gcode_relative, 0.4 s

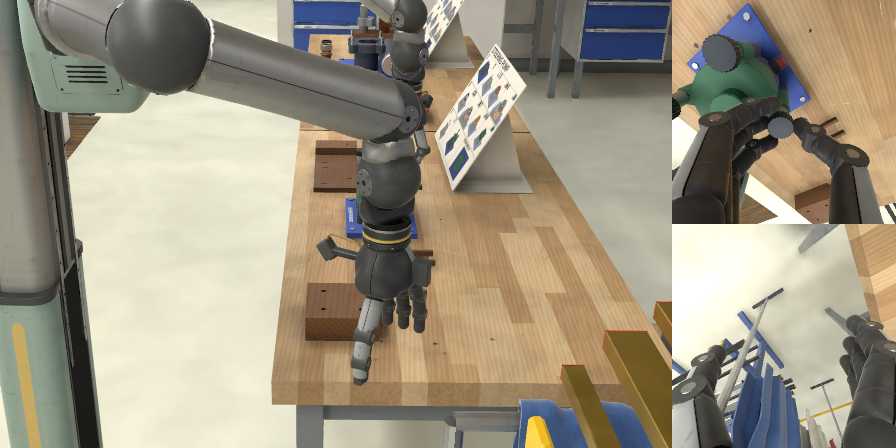R 477 -413 191, 1 3 -100, 43 90 3, 122, tips 0 -71 144, 23 69 147, 0 69 147, -23 69 147. L 553 364 151, 0 0 -100, 78 -63 0, 22, tips 0 18 145, 23 -12 145, 0 -22 147, -23 -12 145. Base. Camera 416 -1407 806, 0 91 -41, 100 1 1

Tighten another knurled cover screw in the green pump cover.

T1 G91 G1 X0.0 Y0.0 Z0.0 A0.0 B0.0 C0.0 S122.4
T2 G91 G1 X-1.1 Y-0.6 Z0.5 A-0.1 B0.2 C-47.2 S7.2
T2 M100 (middle) 0.0 1.5 -1.0
T2 M100 (ring) 0.0 -1.2 0.4
